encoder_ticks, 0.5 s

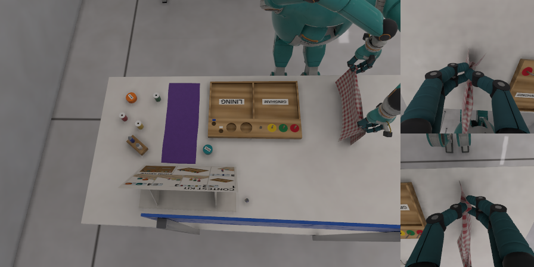R joints 169 22 -114 95 -35 60 166, 363 121 154, 0 0 -100, -3 100 0, 0, tips 0 -7 146, 12 5 147, -12 6 147. L joints 123 45 -72 61 -85 100 -45, 634 125 153, 1 0 -100, 3 -100 0, 0, tips 0 4 141, 12 -5 144, -12 -5 144. Torso joints 366. Base. Camera 1070 -409 1216, -35 -10 -93, -5 99 -9
3970,2302,755,3131,1653,2736,3941,0,0,-7,146,12,5,147,-12,6,147,3445,2565,1233,2744,1086,3189,1539,0,0,4,141,12,-5,144,-12,-5,144,366,0,0,2048

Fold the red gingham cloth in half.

3970,2357,728,3227,1624,2665,3949,0,0,2,141,12,-2,144,-12,-2,144,3443,2523,1217,2748,1065,3176,1578,0,0,-18,127,12,12,134,-12,14,134,366,0,0,2048
